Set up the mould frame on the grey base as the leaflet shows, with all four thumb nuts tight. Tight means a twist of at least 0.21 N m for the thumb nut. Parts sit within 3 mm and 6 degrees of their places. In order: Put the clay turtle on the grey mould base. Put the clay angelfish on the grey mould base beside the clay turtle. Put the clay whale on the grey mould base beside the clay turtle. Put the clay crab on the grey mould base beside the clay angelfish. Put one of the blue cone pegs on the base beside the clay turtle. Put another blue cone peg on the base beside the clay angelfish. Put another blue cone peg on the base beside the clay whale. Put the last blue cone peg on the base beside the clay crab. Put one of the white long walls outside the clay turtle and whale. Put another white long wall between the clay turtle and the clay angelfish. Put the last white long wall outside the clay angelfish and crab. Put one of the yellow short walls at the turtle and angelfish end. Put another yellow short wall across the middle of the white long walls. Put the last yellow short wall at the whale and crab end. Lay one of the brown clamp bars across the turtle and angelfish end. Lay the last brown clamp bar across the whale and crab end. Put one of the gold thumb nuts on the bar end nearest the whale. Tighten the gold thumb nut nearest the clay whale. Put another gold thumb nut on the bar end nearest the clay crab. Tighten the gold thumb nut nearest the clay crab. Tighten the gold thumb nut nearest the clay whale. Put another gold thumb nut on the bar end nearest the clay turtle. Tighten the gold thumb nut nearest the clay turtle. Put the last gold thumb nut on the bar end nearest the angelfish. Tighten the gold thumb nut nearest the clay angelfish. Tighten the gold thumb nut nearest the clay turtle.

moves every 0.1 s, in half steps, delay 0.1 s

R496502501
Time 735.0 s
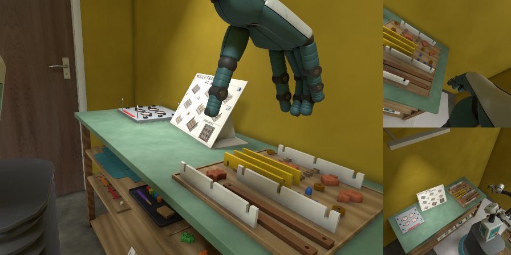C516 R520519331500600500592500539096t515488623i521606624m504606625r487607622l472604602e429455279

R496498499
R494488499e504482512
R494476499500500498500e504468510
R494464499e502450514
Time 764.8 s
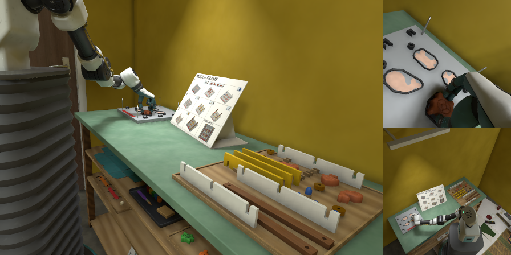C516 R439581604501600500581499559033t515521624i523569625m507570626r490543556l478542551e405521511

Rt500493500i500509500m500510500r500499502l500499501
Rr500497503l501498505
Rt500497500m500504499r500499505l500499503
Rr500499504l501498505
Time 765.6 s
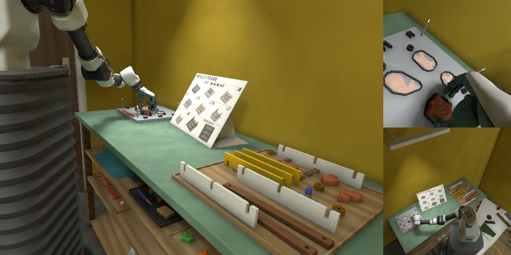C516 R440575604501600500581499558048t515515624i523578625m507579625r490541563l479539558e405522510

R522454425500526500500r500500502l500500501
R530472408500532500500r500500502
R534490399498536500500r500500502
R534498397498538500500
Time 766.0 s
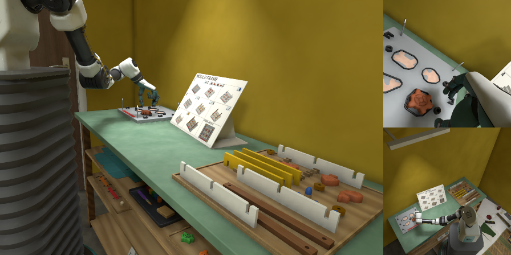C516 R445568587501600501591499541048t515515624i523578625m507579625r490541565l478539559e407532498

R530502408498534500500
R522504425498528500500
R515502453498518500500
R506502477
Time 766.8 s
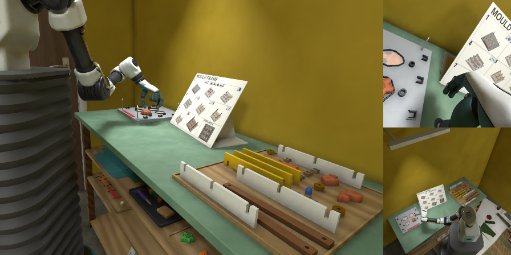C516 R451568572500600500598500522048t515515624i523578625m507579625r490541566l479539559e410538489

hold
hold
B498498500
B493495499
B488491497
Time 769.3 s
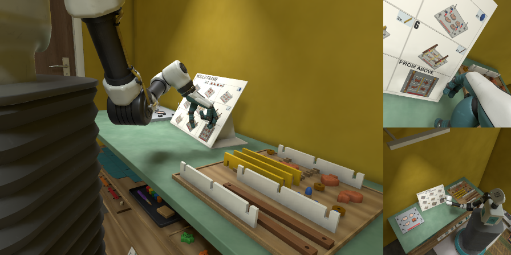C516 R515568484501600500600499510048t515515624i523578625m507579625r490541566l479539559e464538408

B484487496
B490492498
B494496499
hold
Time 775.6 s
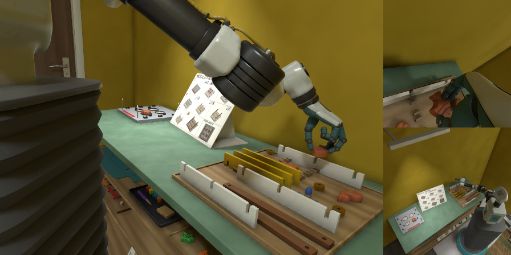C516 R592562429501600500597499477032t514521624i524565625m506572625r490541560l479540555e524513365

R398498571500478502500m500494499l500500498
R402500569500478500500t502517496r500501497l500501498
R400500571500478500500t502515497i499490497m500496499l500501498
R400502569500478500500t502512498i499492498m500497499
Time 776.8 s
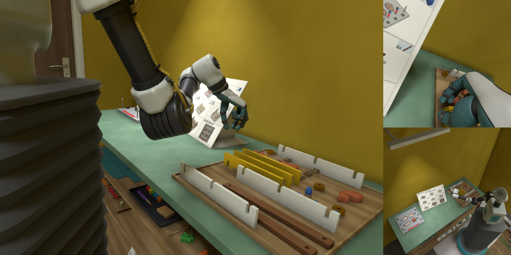C516 R533562470500600500597500523012t515532624i524555626m506565625r490540566l479539560e483538392

R420500556500482500500t500505500m500495500
R440502540500488500500t500505500m500495500
R465502522t500505500m500495500
R485500508502496502500t500505500m500495500
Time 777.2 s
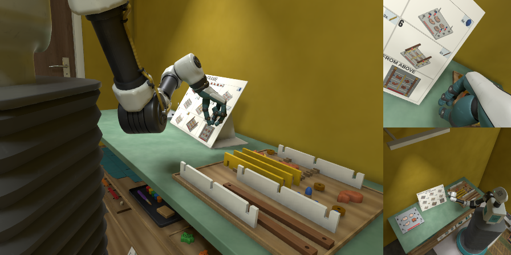C516 R520562479500600500595500532000t515539625i524551626m506558625r490540566l479539559e472539399

Rt500505500m500495500
R500502498500500500500m500495500
Rt500503499i499498499m500499499
Rt501509497i498495498m500497498r500500499l500500499
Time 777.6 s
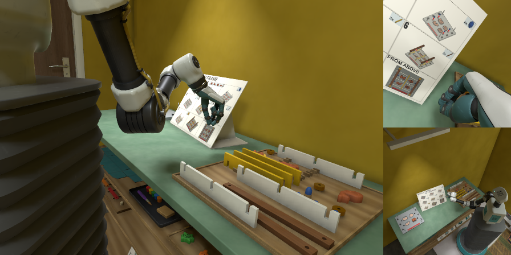C516 R520562479500600500595500532000t515542625i524551626m506553625r490540566l479539559e472539399

Rt501515494i498492497m500495497r500500497l500500497
Rt502517493i498491496m500493497l501500497
R507502493500506500500t502512495i498494498m500497498l501500499
R525502482500516500500t501495499i501509501m500508500r500500501l500500501
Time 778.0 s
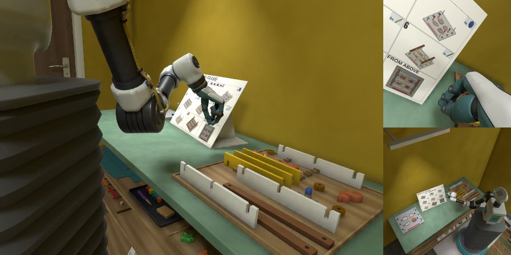C516 R520562479500600500595500531000t515545623i524550625m507552624r490540563l479539557e472539399

R545500468500526498500t500478501i501519501m500517501r500500502l500500502
R560500460502536498500t500472501i500526500m500520501r500500502
R566500455502540498500t500477501i499515499m500518501r500500502l500500502
R568500455500542498500i499510499
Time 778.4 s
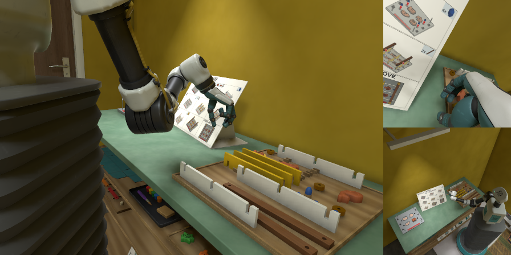C516 R531562472501600501600499509038t515520624i524574626m507573625r490540566l479539559e480538396

R568500455499542496500
R568500457499542496500
R570502454499542496500
R570504454500544498500
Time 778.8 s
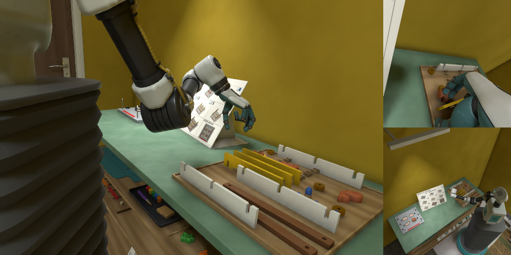C516 R547562462503600500597497477047t515516624i524578625m507578625r490540566l479539560e489534395

R570516454498542498500
R566532457498540498500
R555550463498534498500
R531560477500522498500
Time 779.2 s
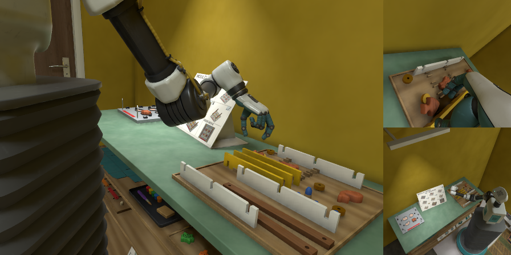C516 R559568454503600498589496454047t515516624i524578625m507578625r490540566l479539560e496530396

R511550492
R500528498
hold
hold
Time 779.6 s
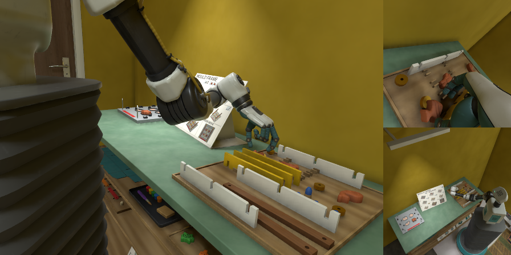C516 R561574453504600498587496451047t515516624i524578625m507578625r490540566l479539560e496530397

R498504498503500493500
R495512497508500489500
R493530497508500489500
R496542499505500493500
R498542498
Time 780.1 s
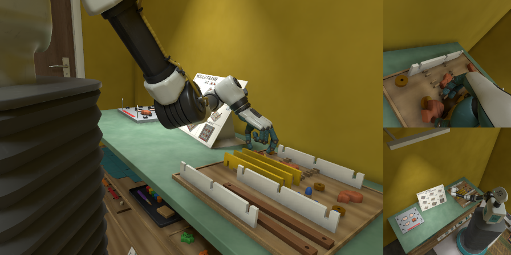C516 R560578453510599502587492451047t515516624i524578625m507578625r490540566l479539560e493533394

R498534498
R498518498
hold
hold
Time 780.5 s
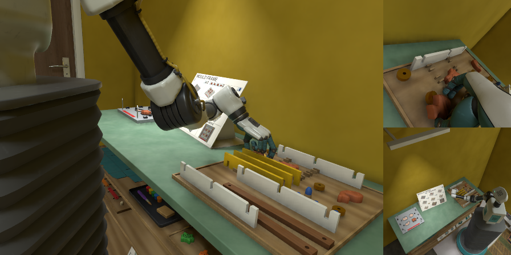C516 R560583453510599502587492451047t515516624i524578625m507578625r490540566l479539560e492533394

hold
Rt500506500i500495500m500495500
hold
Rt500505500i500495500m500495500
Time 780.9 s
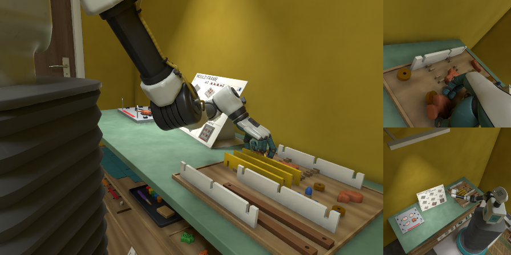C516 R560583453510599502587492451039t515520624i524574625m507574625r490540566l479539560e492533394

Rt500504500i500495500m500495500
Rt500499500i500495500m500499500
Ri500495500
Rt500505499i500498499m500497499r500500499l500500499
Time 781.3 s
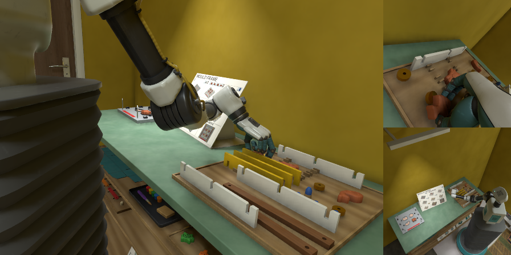C516 R560583453510599502587492451036t515519624i524569626m507572625r490540566l479539560e492533394

R498502500t501515497i499496499m499493498r500500498l500500498
Rt501522495i499493498m499490497r500500497l501500497
Ri499492498r500500497
Ri499491498m500489497r500500497l501501497
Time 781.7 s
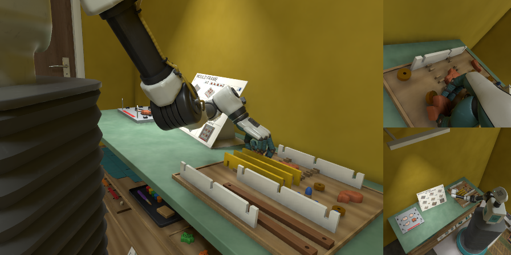C516 R560583453510599502587492451031t515523624i524569625m506571625r490540563l479539557e492533394

R498496500r500500497
R500476500r500500497l500500498
R500448500t502520495r500500497l500500498
R496418501
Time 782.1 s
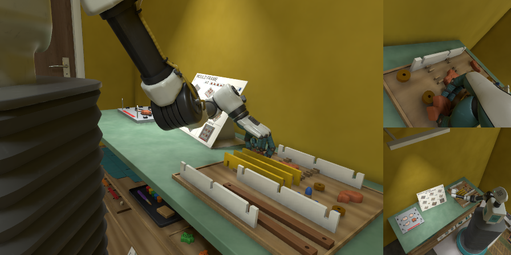C516 R561576453511599502587492451031t515523624i524568625m506571625r490540559l479540554e494533394

R485406507498500500500r500501497l500501498
R459414521493498505500
R429432538487496510500
R407460552484494513500r500501499l500501499
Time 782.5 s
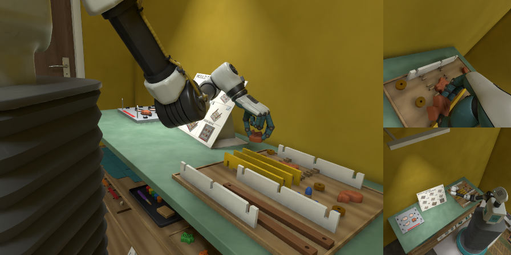C516 R551561458506600497588493453031t515523624i524568625m506571625r490541557l478541552e493531398

R403480554482494513500
R416494546484496511500
R436500533487498508500r499502499l500500499
R462502516493498505500
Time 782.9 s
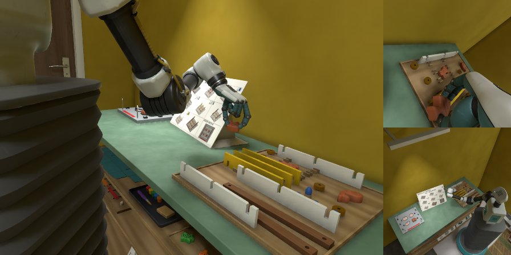C516 R537559465500599488589494455031t515523624i524568625m506571625r490542556l478542551e482529410

hold
R498500500
hold
hold
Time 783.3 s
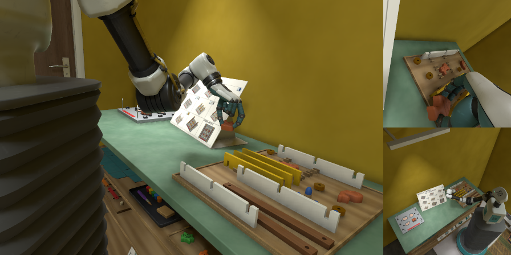C516 R535559466499599486590495456031t515523624i524568625m506571625r490543556l478542551e481528411

B501501500
B504503500
B508506501
B512510502
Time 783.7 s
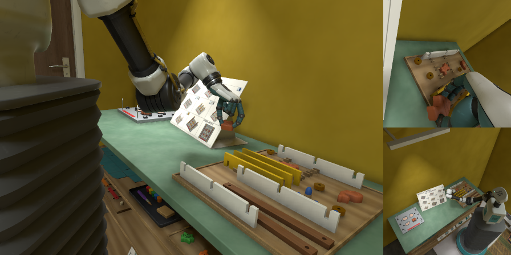C516 R534559467499599487590495456031t515523624i524568625m506571625r490543556l478542551e480529413

B516514502
B520517503
B525520503
B529523504
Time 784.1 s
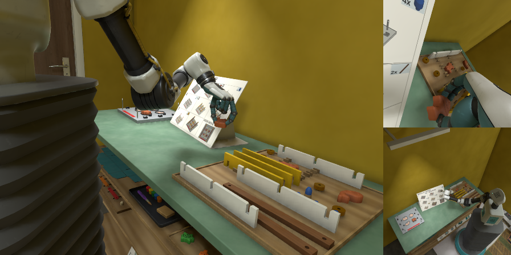C516 R527559479499599487590495457031t515523624i524568625m506571625r490543556l478542551e474529423

B532526504
B535529505
B538531505
B541534506
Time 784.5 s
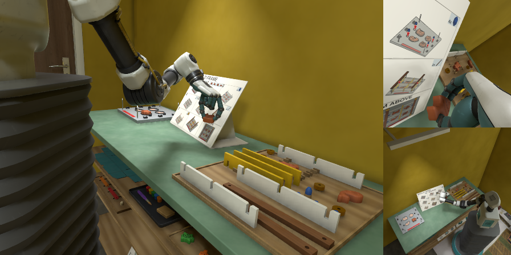C516 R517559495499599487591495458031t515523624i524568625m506571625r490543556l478542551e463529439

B544536506
B546538506
B548540506
B550541507
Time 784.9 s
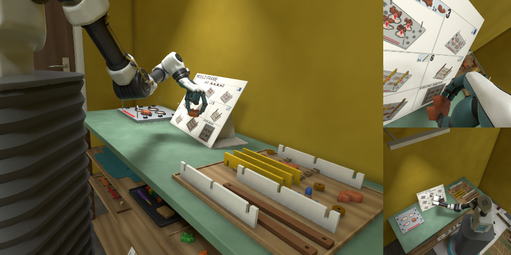C516 R499559521500599487591495460031t515523624i524568625m506571625r490543556l478542551e449529461

B552542507
B553543507
B553544507
B553545508
